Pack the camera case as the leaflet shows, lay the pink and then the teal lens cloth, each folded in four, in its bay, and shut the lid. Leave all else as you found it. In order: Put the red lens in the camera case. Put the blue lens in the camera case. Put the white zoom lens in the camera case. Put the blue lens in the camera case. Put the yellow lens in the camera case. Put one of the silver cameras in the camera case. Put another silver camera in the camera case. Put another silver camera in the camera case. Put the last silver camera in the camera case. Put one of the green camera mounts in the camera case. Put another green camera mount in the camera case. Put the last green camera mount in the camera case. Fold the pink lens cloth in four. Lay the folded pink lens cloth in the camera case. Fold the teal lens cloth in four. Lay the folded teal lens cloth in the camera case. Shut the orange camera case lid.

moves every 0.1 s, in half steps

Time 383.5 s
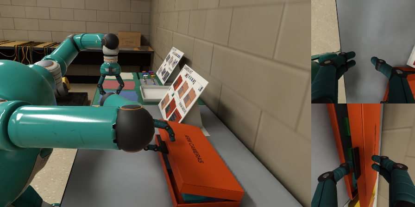C520 R514601438578561510561421508040t500471646i512528647m488528647e490552361 L453584518499600500599501513036t500527646i512474647m488474647e399536567

R496516499
R496514499
R498510499499500497500
R498508499
R500506500t500502499
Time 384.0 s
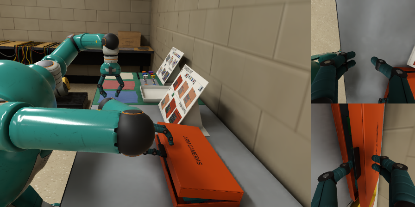C520 R513605437579560510559420508040t500471646i512528647m488528647e490555362 L453584518499600500599501513036t500527646i512474647m488474647e399536567

R500506500
hold
R500502500
hold
hold
Rt500501500
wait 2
R500500500
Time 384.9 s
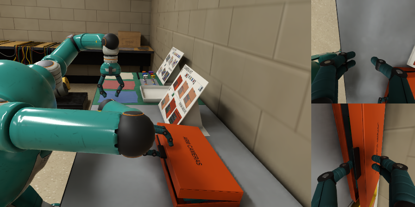C520 R513606437579560510559420508040t500471645i512528647m488528647e491556362 L453584518499600500599501513036t500527646i512474647m488474647e399536567

R500502500t500502500
R498504499501500498500
R500504500
R500506500
R500506500
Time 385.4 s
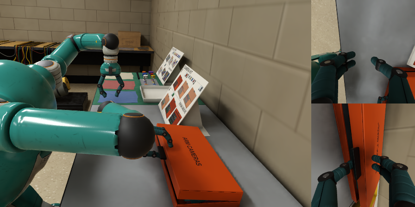C520 R513607437580559510559419508040t500471645i512528647m488528647e491557363 L453584518499600500599501513036t500527646i512474647m488474647e399536567

R500506500501500498500
R500508500
R500508500
R500508500501500498500
R500508500
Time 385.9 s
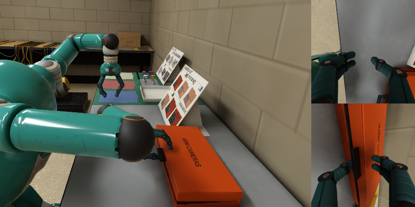C520 R513609437581558510558419507040t500471645i512528647m488528647e491559363 L453584518499600500599501513036t500527646i512474647m488474647e399536567

R500510500
R500508500
R497508501501500498500
R498508499t500501500
R500508500
